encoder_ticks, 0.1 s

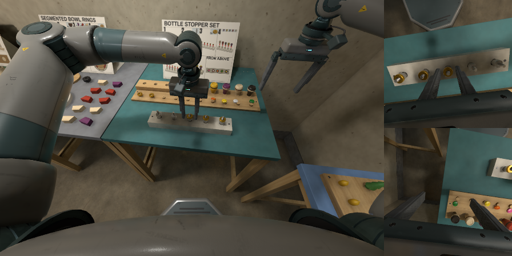R joints 111 57 -97 105 -76 97 -125, 567 -356 149, 0 1 -100, 13 99 1, 128. L joints 98 19 -91 113 -83 89 -94, 498 6 61, 0 0 -100, 13 99 0, 42. Torso joints 579. Base. Camera 129 -2 470, 59 0 -80, 0 -100 0
3309,2698,948,3240,1178,3153,626,128,3162,2260,1014,3329,1106,3057,980,42,579,0,0,2048

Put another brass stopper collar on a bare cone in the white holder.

3310,2698,948,3240,1178,3153,627,128,3182,2263,1030,3323,1132,3072,973,42,579,0,0,2048
